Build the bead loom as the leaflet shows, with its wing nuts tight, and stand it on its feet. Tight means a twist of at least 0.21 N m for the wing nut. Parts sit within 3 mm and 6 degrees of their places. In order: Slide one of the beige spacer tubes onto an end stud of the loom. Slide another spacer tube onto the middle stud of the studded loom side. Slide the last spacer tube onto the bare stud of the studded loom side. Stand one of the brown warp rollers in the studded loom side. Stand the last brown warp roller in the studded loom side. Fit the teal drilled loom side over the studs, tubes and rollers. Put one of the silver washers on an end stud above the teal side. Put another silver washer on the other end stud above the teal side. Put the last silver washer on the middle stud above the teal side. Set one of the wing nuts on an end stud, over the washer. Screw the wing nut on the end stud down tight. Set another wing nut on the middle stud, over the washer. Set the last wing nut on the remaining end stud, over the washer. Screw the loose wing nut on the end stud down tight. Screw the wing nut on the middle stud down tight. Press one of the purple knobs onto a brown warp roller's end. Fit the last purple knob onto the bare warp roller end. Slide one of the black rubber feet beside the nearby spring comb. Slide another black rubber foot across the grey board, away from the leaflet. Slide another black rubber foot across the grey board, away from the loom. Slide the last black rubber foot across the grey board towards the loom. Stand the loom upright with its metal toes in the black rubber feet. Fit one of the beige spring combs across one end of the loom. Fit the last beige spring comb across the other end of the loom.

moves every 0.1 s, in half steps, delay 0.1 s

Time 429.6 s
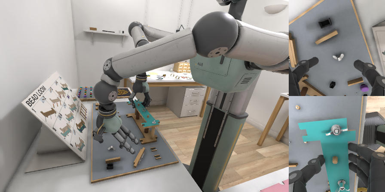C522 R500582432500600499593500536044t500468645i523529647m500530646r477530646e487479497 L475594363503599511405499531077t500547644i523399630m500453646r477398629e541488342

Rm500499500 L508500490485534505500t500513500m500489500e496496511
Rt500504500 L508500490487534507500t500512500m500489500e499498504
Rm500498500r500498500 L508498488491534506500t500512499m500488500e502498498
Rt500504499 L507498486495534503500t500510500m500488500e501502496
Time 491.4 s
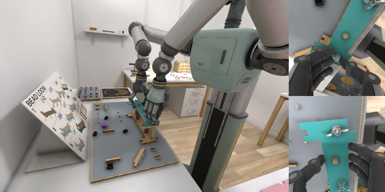C522 R500582432500600499593500537045t500468645i523530647m500530646r477530647e487479497 L519576389499600501567500574013t500516645i523486646m500485647r477486647e554449348

L503488497500416500500
L504496499500396500500e496518480
L504500499500390500500e494522481
L502498500500388500500e493524479
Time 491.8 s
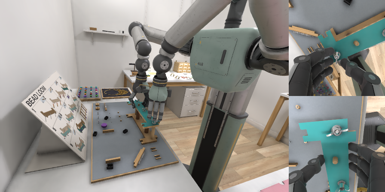C522 R500582432500600499593500537045t500468645i523530647m500530646r477530647e487479497 L519574389499600500507500600013t500516645i523486646m500485647r477486647e554451343

L502500500500386500500e493526479
L502500500500388500500e494526481
L502500502500388500500e494526483
L502498500500388500500e494526483
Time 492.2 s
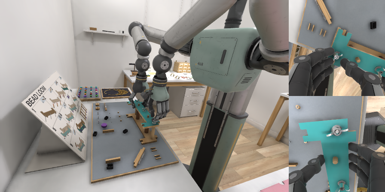C522 R500582432500600499593500537045t500468645i523530647m500530646r477530647e487479497 L519574389500600500431500572013t500516645i523486646m500485647r477486647e553456339

L502498500500388500500e496526482
L504498499500388500500e497526484
L504500499500388500500e495526485
L504498501500388500500e495526487
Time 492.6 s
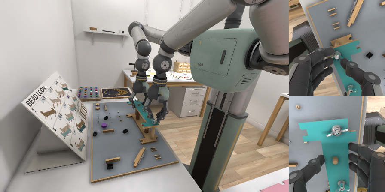C522 R500582432500600499593500537045t500468645i523530647m500530646r477530647e487479497 L519574389500600500401500486013t500516645i523486646m500485647r477486647e552462334

L502500500500386500500e495526489
L502500500500392500500
L502500500500412500500
L502506498500438500500
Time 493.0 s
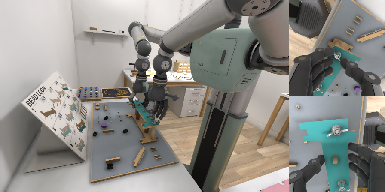C522 R500582432500600499593500537045t500468645i523530647m500530646r477530647e487479497 L519574389500600500439500420013t500516645i523486646m500485647r477486647e552467331

L502514500500468500500
L502518500
L502520500
L502516500500504500500
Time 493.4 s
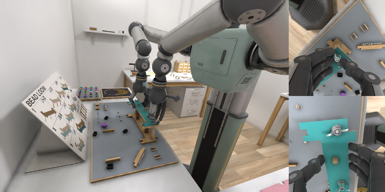C522 R500582432500600499593500537045t500468645i523530647m500530646r477530647e487479497 L519578389501600500451500413013t500516645i523486646m500485647r477486647e550471331

L502508500500522500500
L502502502500546500500e500488508
L504498501500574502500e501480512
L504498499500598502500e501478512
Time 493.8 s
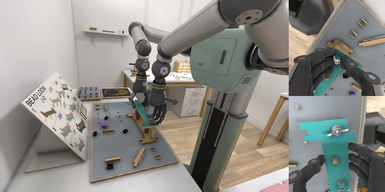C522 R500582432500600499593500537045t500468645i523530647m500530646r477530647e487479497 L519579389500600499426500433013t500516645i523486646m500485647r477486647e550469333

L502500500500608500500e501478512
L502500500500608500500e501478516
L502498500500606500500e501478516
L500498502500608500500e501478516
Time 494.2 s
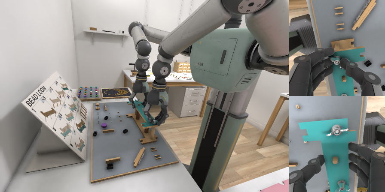C522 R500582432500600499593500537045t500468645i523530647m500530646r477530647e487479497 L519579389500600499400500497013t500516645i523486646m500485647r477486647e551465335

L502498502500608500500e502478518
L502498502500610500500e502478518
L502498500500608500500e502478518
L504500499500608500500e502478520
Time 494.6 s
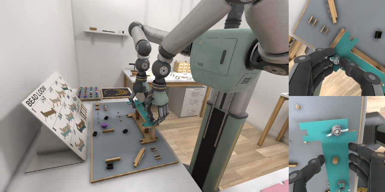C522 R500582432500600499593500537045t500468645i523530647m500530646r477530647e487479497 L519579389500600500429500571013t500516645i523486646m500485647r477486647e551460339

L504500499500608500500e502478520
L502500500500608500500e502478520
L502498500500608500500e503478522
L502498498500608500500e505478521
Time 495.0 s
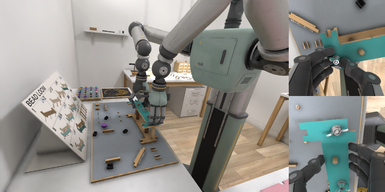C522 R500582432500600499593500537045t500468645i523530647m500530646r477530647e487479497 L519579389500600500513500599013t500516645i523486646m500485647r477486647e552453345

L502498498500608500500e505478523
L502498500502604500500e503478524
L502498500502586500500
L502498500500562502500
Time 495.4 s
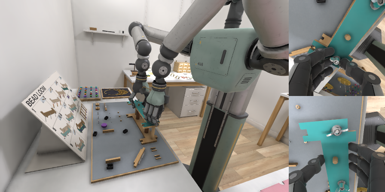C522 R500582432500600499593500537045t500468645i523530647m500530646r477530647e487479497 L519579389500600501576499565013t500516645i523486646m500485647r477486647e553449350

L502498500500534502500
hold
hold
hold
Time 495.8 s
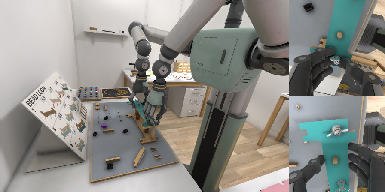C522 R500582432500600499593500537045t500468645i523530647m500530646r477530647e487479497 L519579389500600501585500552013t500516645i523486646m500485647r477486647e553448351

L502498500500486500500
L502494500500472500500
L502488500500466500500
L504480499500464500500
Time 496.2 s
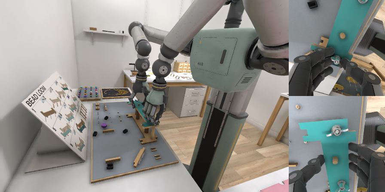C522 R500582432500600499593500537045t500468645i523530647m500530646r477530647e487479497 L519578389500600501575500566013t500516645i523486646m500485647r477486647e553448349

L504476499500452500500
L504478499500438500500
L504488499500416500500
L504496499500398500500e496518480
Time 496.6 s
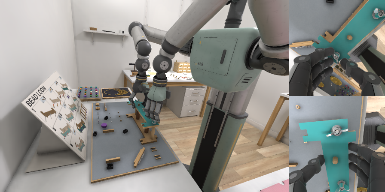C522 R500582432500600499593500537045t500468645i523530647m500530646r477530647e487479497 L519574389499600501546500589013t500516645i523486646m500485647r477486647e555448347

L502500500500390500500e494522483
L502500498500390500500e495524479
L502500500500386500500e495526477
L502498500500386500500e493526479
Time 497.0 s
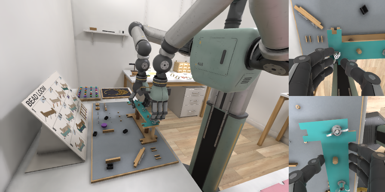C522 R500582432500600499593500537045t500468645i523530647m500530646r477530647e487479497 L519574389499600500456500590013t500516645i523486646m500485647r477486647e554453341

L502498500500386500500e494526481
L502500500500388500500e494526483
L502500500500390500500e494526483
L502498500500386500500e494526483
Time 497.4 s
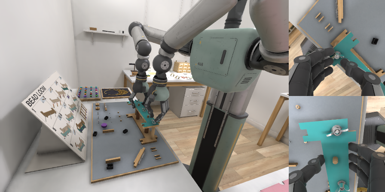C522 R500582432500600499593500537045t500468645i523530647m500530646r477530647e487479497 L519574389500600500404500527013t500516645i523486646m500485647r477486647e553459336

L504498501500388500500e495526485
L504500499500388500500e495526487
L502500500500388500500e495526489
L502500502500394500500e495526489
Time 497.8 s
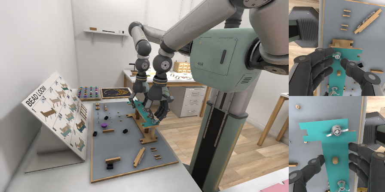C522 R500582432500600499593500537045t500468645i523530647m500530646r477530647e487479497 L519574389500600500416500445013t500516645i523486646m500485647r477486647e552464333

L502502500500414500500e496522491
L502504498500438500500
L502512498500468500500
L502520500500488500500
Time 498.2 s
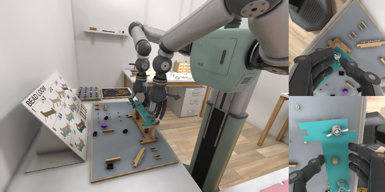C522 R500582432500600499593500537045t500468645i523530647m500530646r477530647e487479497 L519575389500600500450500414013t500516645i523486646m500485647r477486647e552467332

L502520500
L502516500500504500500
L504510499500524500500
L504504499500548500500
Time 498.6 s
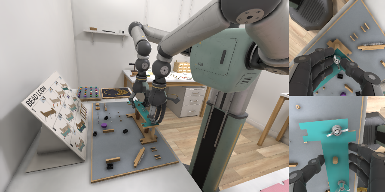C522 R500582432500600499593500537045t500468645i523530647m500530646r477530647e487479497 L519579389501600500446500416013t500516645i523486646m500485647r477486647e550470332

L502498502500574502500
L502498502500596502500e501476516
L502498500500606500500e500470518
L502498502500608500500e500474518
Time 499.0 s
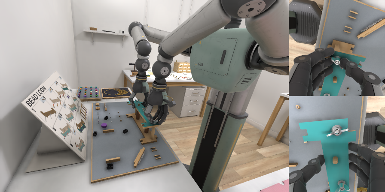C522 R500582432500600499593500537045t500468645i523530647m500530646r477530647e487479497 L519579389500600499409500458013t500516645i523486646m500485647r477486647e550467334

L502498502500608500500
L502500502500608500500
L502498502500608500500
L504498499500608500500e504476520
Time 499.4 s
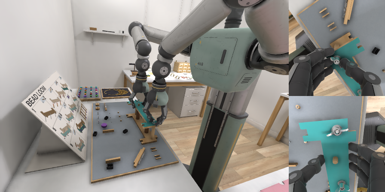C522 R500582432500600499593500537045t500468645i523530647m500530646r477531647e487479497 L519579389500600499411500546013t500516645i523486646m500485647r477486647e551461338

L504498499500608500500e505474521
L502500500500610500500e503476522
L502500500500608500500e501478522
L502500500500608500500e503478522
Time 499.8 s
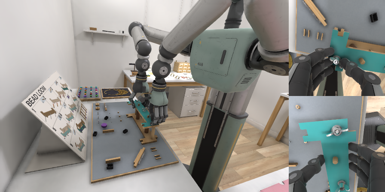C522 R500582432500600499593500537045t500468645i523530647m500530646r477530647e487479497 L519579389500600500473500596013t500516645i523486646m500485647r477486647e552455343

L502498500500606500500e503480522
L502498500500608502500e504484518
L502498500502608502500e500496502
L502498500500604500500e499498504
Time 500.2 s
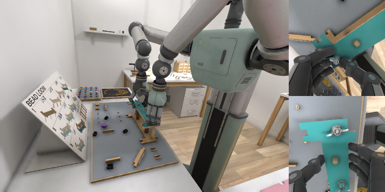C522 R500582432500600499593500537045t500468645i523530647m500530646r477530647e487479497 L520579389499600500542500591013t500516645i523486646m500485647r477486647e552452347

L500500500500586500500e501494512
L500500500500562500500e501492514
L502498500500532500500
L502498500500510500500
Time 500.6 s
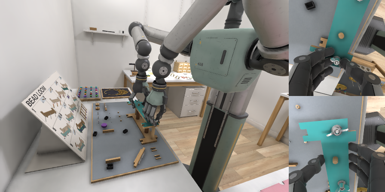C522 R500582432500600499593500537045t500468645i523530647m500530646r477530647e487479497 L519579389500600500584500554013t500516645i523486646m500485647r477486647e553450349

L502500500
hold
hold
L502496500500486500500
L502494500500474500500
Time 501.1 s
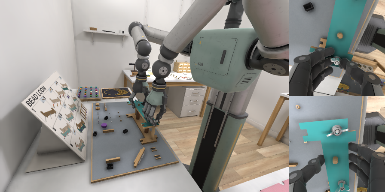C522 R500582432500600499593500537045t500468645i523530647m500530646r477531647e487479497 L519579389500600500584500554013t500516645i523486646m500485647r477486647e553450349

L502486500500468500500
L504478499500464500500
L504476499500452500500
L502478500500436502500
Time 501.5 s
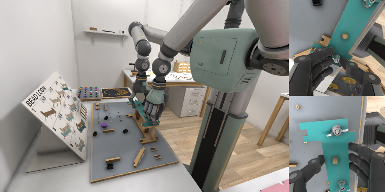C522 R500582432500600499593500537045t500468645i523530647m500530646r477531647e487479497 L519577389500600500571500571013t500516645i523486646m500485647r477486647e554450347

L502488500500414500500
L504496499500398500500e496518482
L502500500500390500500e494520483
L502500500500388500500e493524479
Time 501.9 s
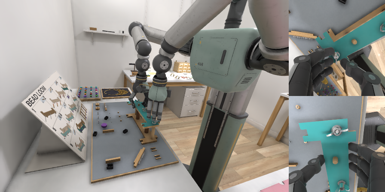C522 R500582432500600499593500537045t500468645i523530647m500530646r477530647e487479497 L519574389500600500517500598013t500516645i523486646m500485647r477486647e554452343

L502498500500388500500e495526479
L504498499500388500500e496526480
L504498499500388500500e494526481
L502498500500386500500e494526483
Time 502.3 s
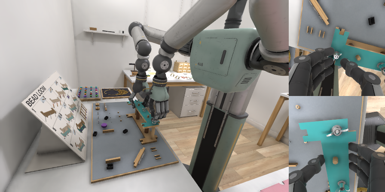C522 R500582432500600499593500537045t500468645i523530647m500530646r477531647e487479497 L519574389500600500430500572013t500516645i523486646m500485647r477486647e553458337

L502500498500388500500e495526485
L502500500500388500500e495526485
L502498500500388500500e495526487
L504500499500386500500e495526487
